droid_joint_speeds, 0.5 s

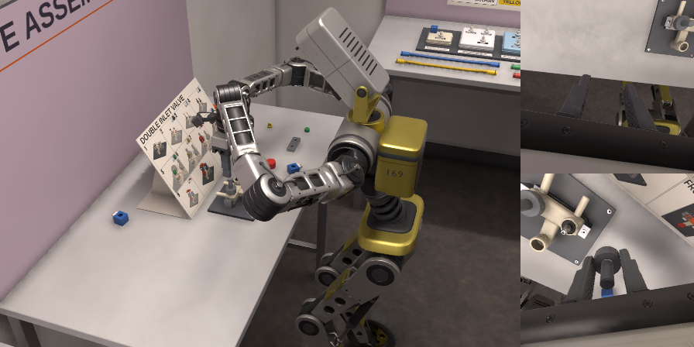R joints 92 18 -82 91 -88 99 -155, 437 -28 132, 0 -1 -100, 75 -66 1, 33. L joints 133 64 -96 113 -59 112 -132, 330 279 290, 1 0 -100, -10 -100 0, 44. Torso joints 380. Base. Camera -211 1453 1190, 30 -76 -58, -94 -35 -2

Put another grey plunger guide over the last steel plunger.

[-0.06, -0.34, -0.07, -0.17, -0.08, -0.10, -0.23, 0.79, 0.38, 0.01, -0.28, -0.13, 0.12, 0.07, 0.03, 0.60, 0.000, 0.000, 0.000, 0.000]
